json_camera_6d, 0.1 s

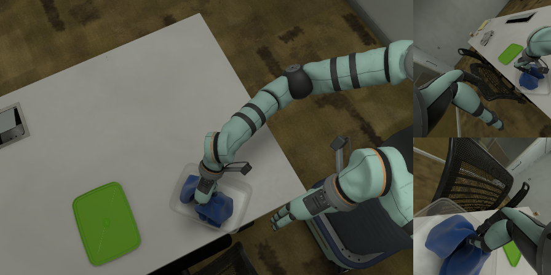R -1 170 1013, 4 35 94, -52 81 -28, 3, tips 19 21 104, 18 38 104, 4 35 104. L 179 147 730, 4 35 94, 90 -42 12, 81, tips 13 10 103, 18 -89 104, 3 -89 105. Camera 1121, -4 -35 -94
{"right": {"position": [-0.001, 0.170, 1.013], "rotation": [0.853, 0.477, -0.212, -0.520, 0.806, -0.282], "gripper": 0.003, "thumb": [0.019, 0.021, 0.104], "index": [0.018, 0.038, 0.104], "middle": [0.004, 0.035, 0.104]}, "left": {"position": [0.179, 0.147, 0.730], "rotation": [-0.439, -0.835, 0.332, 0.898, -0.424, 0.121], "gripper": 0.081, "thumb": [0.013, 0.010, 0.103], "index": [0.018, -0.089, 0.104], "middle": [0.003, -0.089, 0.105]}}

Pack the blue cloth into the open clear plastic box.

{"right": {"position": [0.002, 0.176, 1.046], "rotation": [0.853, 0.478, -0.210, -0.521, 0.805, -0.284], "gripper": 0.000, "thumb": [0.017, 0.053, 0.091], "index": [0.014, 0.019, 0.093], "middle": [0.004, 0.028, 0.099]}, "left": {"position": [0.179, 0.146, 0.730], "rotation": [-0.439, -0.835, 0.331, 0.898, -0.423, 0.122], "gripper": 0.081, "thumb": [0.013, 0.010, 0.103], "index": [0.018, -0.089, 0.104], "middle": [0.003, -0.089, 0.105]}}
